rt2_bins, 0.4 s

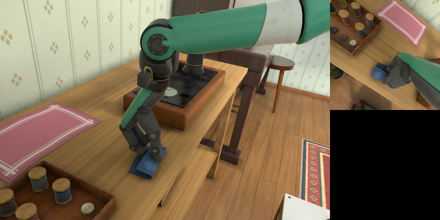R 354 -619 32, 0 54 -84, 5 -84 -54, 0, tips 21 58 152, 23 78 154, 9 55 79. Camera 773 -415 424, -79 -36 -50, -46 89 8

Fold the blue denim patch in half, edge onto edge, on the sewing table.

0 128 128 128 128 128 128 255 128 128 128 128 128 128 128 128 128
